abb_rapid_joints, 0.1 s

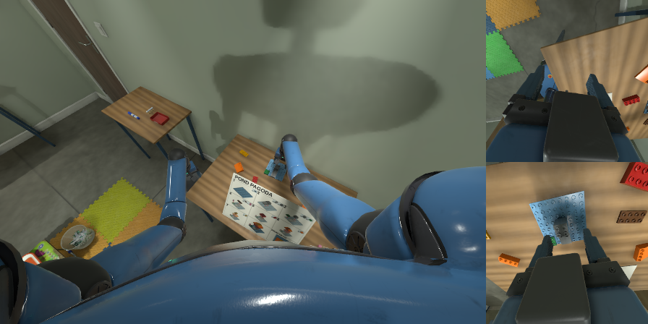R joints 11 32 44 0 -75 25, 590 -318 852, 0 0 -100, -60 -80 0, 62. L joints 1 17 77 0 -94 23, 538 220 902, -1 0 -100, 41 -91 0, 84. Torso joints 817. Base. Camera 98 -9 1728, 52 -7 -85, -14 -99 0
T_ROB_R: MoveAbsJ [11.5,31.6,43.7,0.2,-75.2,25.4], vmax, fine, tool0;
T_ROB_R: g_MoveTo 61.8;
T_ROB_L: MoveAbsJ [0.5,16.7,76.5,0.1,-93.6,23.4], vmax, fine, tool0;
T_ROB_L: g_MoveTo 84.3;
Set_torso [817.2];
Set_base [0.0,0.0,0.0];

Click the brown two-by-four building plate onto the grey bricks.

T_ROB_R: MoveAbsJ [14.3,28.3,48.9,0.2,-77.1,24.1], vmax, fine, tool0;
T_ROB_R: g_MoveTo 66.9;
T_ROB_L: MoveAbsJ [0.5,16.6,76.7,0.1,-93.6,23.4], vmax, fine, tool0;
